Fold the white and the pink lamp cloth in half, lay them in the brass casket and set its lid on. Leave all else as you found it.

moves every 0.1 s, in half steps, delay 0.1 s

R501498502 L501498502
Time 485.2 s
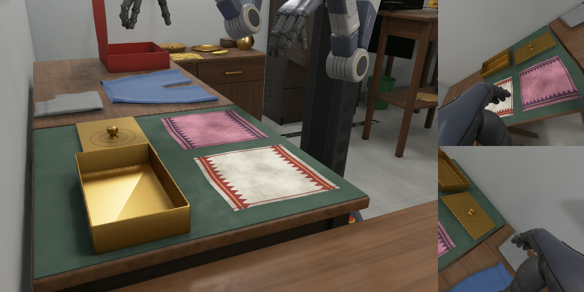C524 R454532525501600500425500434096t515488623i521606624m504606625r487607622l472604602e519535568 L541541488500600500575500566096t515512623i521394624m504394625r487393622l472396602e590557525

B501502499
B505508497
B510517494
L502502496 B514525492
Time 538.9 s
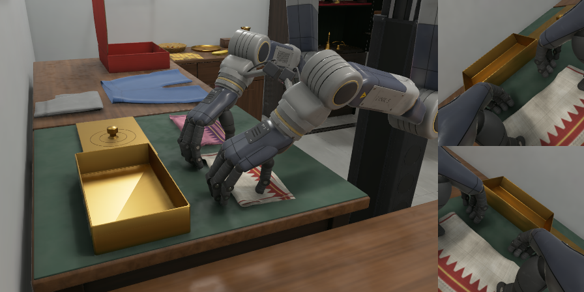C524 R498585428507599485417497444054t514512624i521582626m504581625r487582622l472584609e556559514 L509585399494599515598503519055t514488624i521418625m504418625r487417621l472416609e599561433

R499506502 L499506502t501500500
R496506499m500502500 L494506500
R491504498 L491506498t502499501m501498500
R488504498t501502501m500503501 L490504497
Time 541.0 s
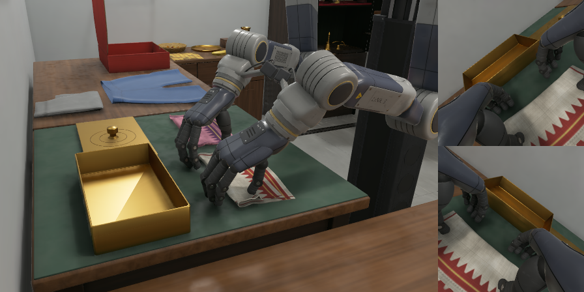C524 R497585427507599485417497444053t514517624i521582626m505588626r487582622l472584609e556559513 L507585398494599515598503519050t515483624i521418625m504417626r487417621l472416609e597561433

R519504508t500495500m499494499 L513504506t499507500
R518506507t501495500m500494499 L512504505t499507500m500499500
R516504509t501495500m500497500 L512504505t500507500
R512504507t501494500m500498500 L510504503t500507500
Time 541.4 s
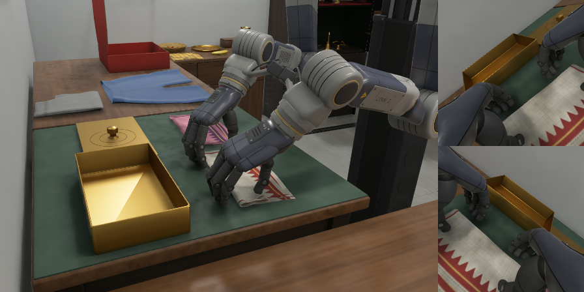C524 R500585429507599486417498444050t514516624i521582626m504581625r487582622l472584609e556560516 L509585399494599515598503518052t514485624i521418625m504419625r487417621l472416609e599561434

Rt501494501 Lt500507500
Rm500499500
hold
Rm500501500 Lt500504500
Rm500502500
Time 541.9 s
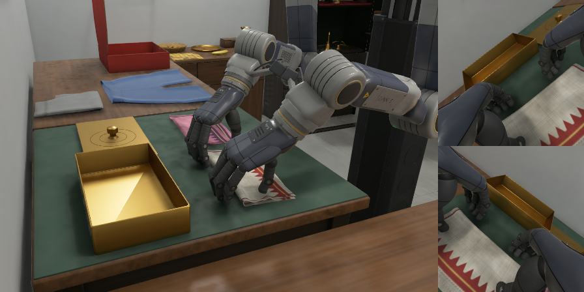C524 R501585429508599486418498444054t515512625i521582626m504580625r487582622l472584609e557560517 L510585399494599515598503518056t514489624i521418625m504418625r487417621l472416609e600561434

Rt500499500i500497500m500498500r500497500l500499500 Lt501500501i500503500m500502500r500503500l501502500
R507504504t500501500i500499500m500499500r500493500l500493500 L506504502t501496500i500502500m500501500r500506500l501505500
R509504505t500508499i500496500m500497500 L510504503501500498500t501498500m500501500r500502500l500501500
R510504506t501514498i499493499m500496499r500495500l500495500 L510504503t501495500i500505500m500505500r500505500l500504500
R509504508t501518497i499490498m500494499r500497500l500497500 L510504503t500496500m500507500r500505500
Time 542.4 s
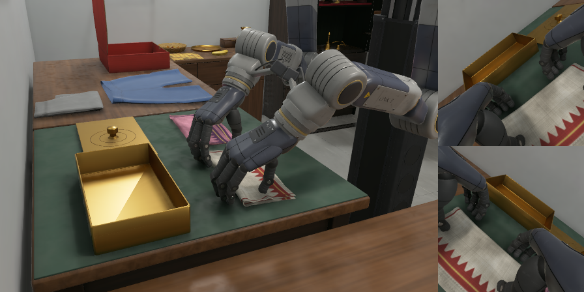C524 R502585430508599486418498443049t515515624i521580626m504579625r487576622l472578610e557560517 L511585399495599515598502518051t515486624i521420625m504419625r487422621l473419609e600561434

R509504508t501516497i500490498m500492499r500496500l500496500 L512504505t500496500i500505500m500510500l500504500
R509502508t501514497i500491499m500491500r500495500l500495500 L512504505t500494500i500505500m500506500r500505500l500506500
R509502508t501510497i500492499m500492499r500493500l500494500 L513504503t501491500m500505500r500505500l500504500
R509504508t501508498i500493499m500493499r500492500l500494500 L513504503t501497500i500504500m500505500r500505500l500504500
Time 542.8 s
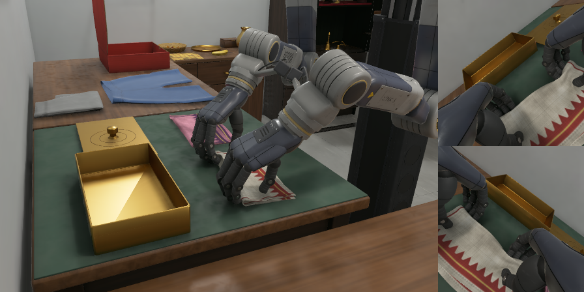C524 R503585431507599486418498443019t516535621i521567624m504571624r487573622l472573610e557560520 L513585399495599515598503518039t514480624i521427625m504426625r487427622l472424610e601561435

Rt500506499i500494499m500494499r500492500l500494500 Lt500497500i500504500l500504500
Rt500503500m500496500 Lt500498500i500504500m500505500r500502500
Rt499500501m500497501r500492499l501496500
Rt499496502i500500501r500492499l501496500 Lt501495499i500503499m500503499r500504500l500504500
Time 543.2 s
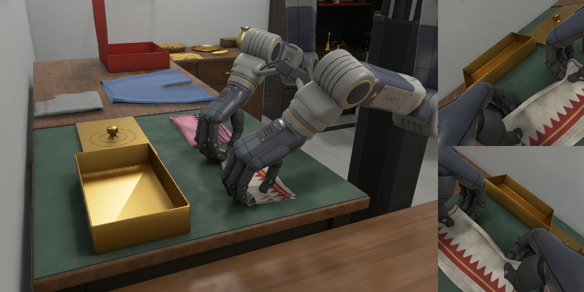C524 R504585432507599486418498443003t517543619i521559623m504563623r487568622l472566610e557560521 L514585400494599515598503518030t515475624i521432625m504429625r487432622l472430610e602561436

Rt499494503i500502502r500493499l500496500 Lt501486497i500507499m500505499l500504500
Ri500501501r500494500 Lt502480494i500510497m500507498r500503500
Rt499487503i500507502m500505501r500504499l500507500 Lr500502500l500502500
Rr501504499l501507500 Lt500494498i500504499m500505499r500503500l500503500
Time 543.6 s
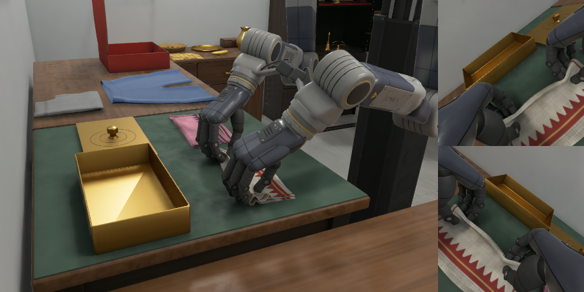C524 R504585432507599486418498443008t516538622i521561624m504561624r487563622l472561610e557560521 L514585400494599515598503518011t516462621i521439624m504433624r487436622l472434610e602561436

Rr501506499l500506500 Lt499504502i500500501m500501501r500504500l500503500
Rt500493501m500504501r500503500 Lt499507503i500499501l500503500
Rm499505502r500500501 Lt499507503r500505500l500503500
Rt499493502 Lt499506502i500498501
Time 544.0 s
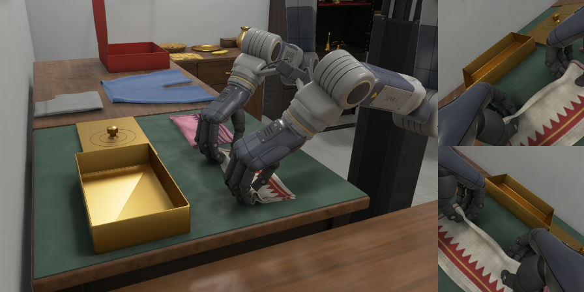C524 R504585432507599486418498443020t516531623i521567626m504564624r488568621l472569610e557560521 L514585400495599515598503518007t516460621i521441624m504437624r487437622l472437610e602561436

Rm499505502r500499500 Lt499511503i500492502m500496501r501496499l501493500
Rt499494502m500505502 Lt500509502r501495499l501493500
Rt499494501m500505502 Lt500506501r501494499l500493500
Lt500505501i500499500r500496500
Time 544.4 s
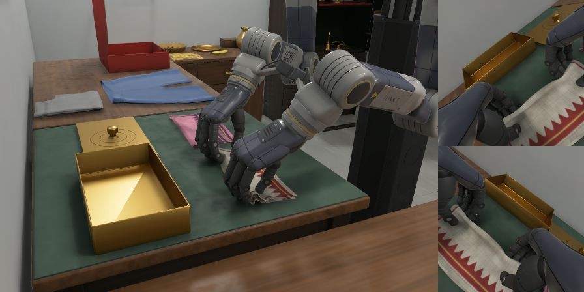C524 R504585432507599486417498444023t515528624i521567626m504566625r488567622l472569610e557560521 L514585400495599515598503518019t515469624i521434626m504435625r488435621l473433610e602561436

Rt499493501 Lt500505501m499497501r499499500
Lt500505501
Rt499500500i500496500m500499501r500497500l500496500 Lt500500501i500504500m500501501r500502500l500504500
R505506504t500507499i500495499m500499500r500493500l500494500 L507502501t500495499i500504499m500501500r500507500l500507500
R510506506t501516496i500492498m500496499l500494499 L512504502t501486496i500508498m500503499
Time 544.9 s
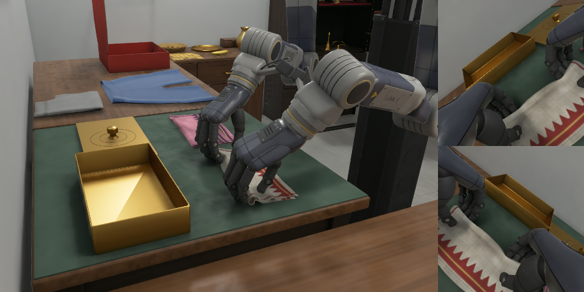C524 R504585432508599486417498444024t515527625i521567626m504566625r488567621l472569610e557560520 L514585400495599515598502518022t515471624i521434626m504434625r487433621l472431610e602561436

R514504509t502523493i500489497m500493498r500495500 L516504503t502479493i499511497m500506498r500506500l500504500
R515504510l500498500 L517502504
R512502510i500494498m501494499r500498500l500498500 L515502504m500505499l500502500
R511500509t501508497i499493498r500497500l501497500 L513500506i500507498m500503500r500502500l500502500
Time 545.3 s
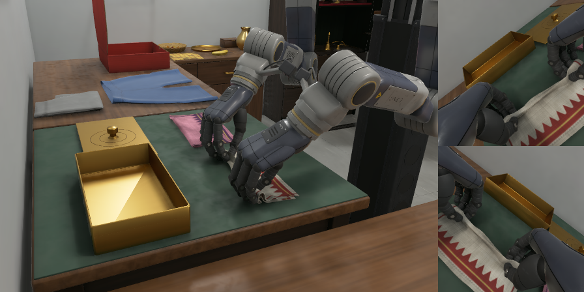C524 R506585433507599486418498443000t517544621i521558624m504561624r488560622l472562609e556561523 L516585400495599516598502518001t517456620i521442624m504439624r487441621l472438610e604561437

Ri499492497m500497499r500496500l501497500 L510500503t501492497m500503500l500503500
Rt500509496m500497499l500497500 Lt501491497i500508498r500503500
Ri500491497m500497499r500498500 Lm500503499r500503500l501502500
Lt500490496i499509497l501502500
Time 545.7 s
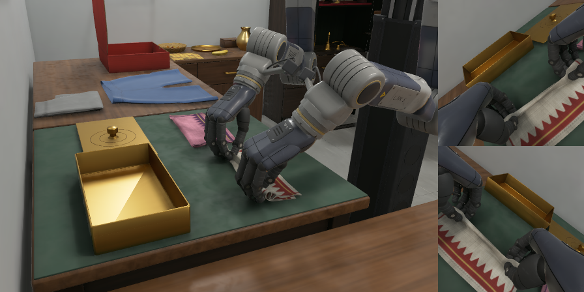C524 R507585434508599486418498443000t516545621i521558624m504558624r488557622l472558609e556561524 L518585401495599516598502518000t517455621i521442625m504442624r487443621l472441610e605561438

Li499510497m500503500r500503500
Rt501509496i499490497m500497499r500499500l500499500 Lm500503500l500502499
Lt501489496
R505492504t501510496r500498500 L506494502498500499500i500511496r500502500l500501500
R509482505501498498500m500497499 L509484502t501488495m500503499l500501500
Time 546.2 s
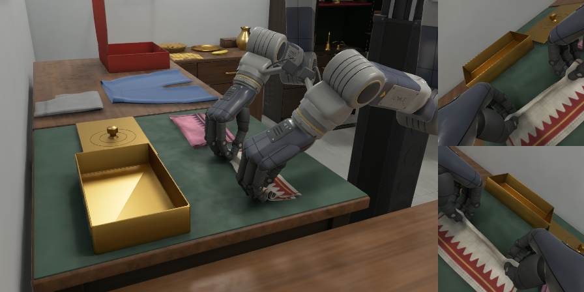C524 R507585434508599486418499443000t517545621i521558625m504557624r488556622l472557609e556561524 L518585401495599516598502518000t517455621i521442625m504444624r487446621l473444609e605561438

R509474505503498500500i500490496l500499500 L509474505498500499500i499512496
R507470504503498500500t500505498i500492497m500498500 L509468505497502497500t500488495r500501500l500501500
R506466500503496500500t499500501i500495499m500500501 L505464504m501502499
R501462498 L500462503498502499500t500487495l500501500
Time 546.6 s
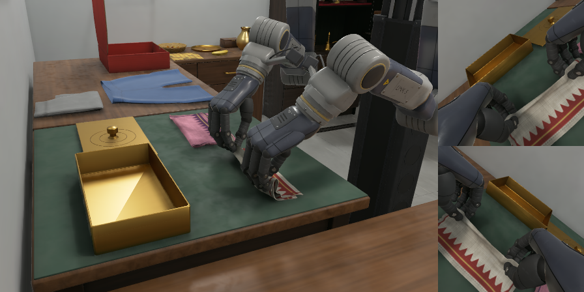C524 R509579434509599488419500442000t517544621i521558625m504557624r488554622l472556609e556561522 L520579401497599514598501517000t517455622i521442625m504445624r487447622l473445609e605561438

R495460496502498501500m500499500r500499500 L499460502498502499500t500489496i500511496
R490458494502496501500t500503499i500495498r500498500l501499500 L496456499498504499500t500496498i500508497m500501500
R486456491502496501500m500498500l501498500 L493456496498504499500t499498499i500507498m500500501r500501500
R484460491502496501500 L491460495498504499500
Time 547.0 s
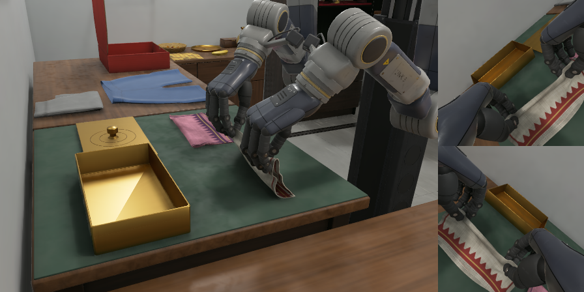C524 R507570433508599490420500440000t516543622i521556625m504557625r488553622l472555609e557560515 L519570401498599513599500515000t517456622i521442625m504445624r487448622l472446609e600561434

R482466490502496501500i499495499l500499500 L488466493497504500500
R481472489502496501500 L482472490497504500500
R478478486 L479476488l500501500
R473482485502498501500r500499500 L475480487497502500500
